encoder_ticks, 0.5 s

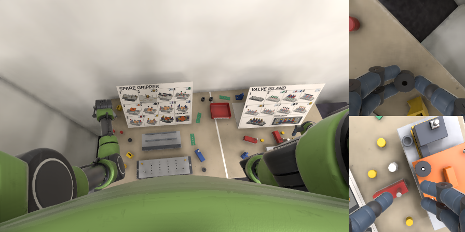R joints 73 10 85 29 -71 115, 263 -692 132, -8 -11 -99, -97 25 5, 33, tips 0 -25 145, 12 24 147, -12 24 147. L joints 16 5 76 -22 -46 -146, 522 375 43, -1 1 -100, 77 64 0, 15, tips 0 16 146, 12 -17 147, -12 -16 147. Torso joints 844. Base. Head -4 67. Camera 91 -6 965, 39 -3 -92, -7 -100 0
2878,2162,3020,2381,1242,3358,33,0,-25,145,12,24,147,-12,24,147,2227,2105,2915,1801,1523,389,15,0,16,146,12,-17,147,-12,-16,147,844,0,0,2048,2001,2807

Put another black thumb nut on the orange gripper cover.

2678,2076,3150,2324,1118,3021,34,0,-26,145,12,25,147,-12,25,147,2174,2149,2952,1597,1163,921,0,0,-1,138,12,0,140,-12,-3,142,844,0,0,2048,2001,2807
